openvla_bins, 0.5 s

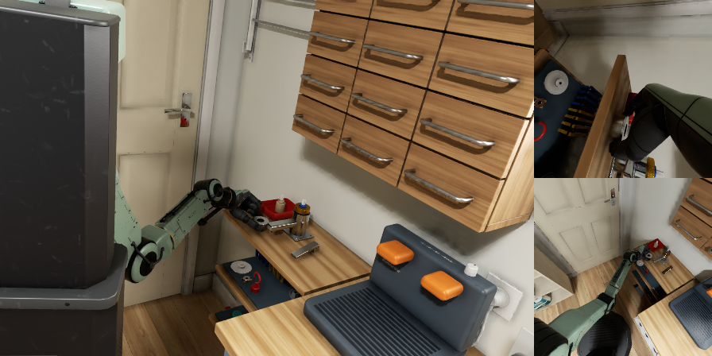R -29 149 1419, 71 63 31, -5 -39 92, 34, tips 19 20 149, 19 93 150, 8 53 89, -14 49 80. Base. Camera 701, 16 -91 -38

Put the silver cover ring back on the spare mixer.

138 104 118 130 124 121 39 129 150 121 131 108 121 128 129 123 128 128 124 128 128 128
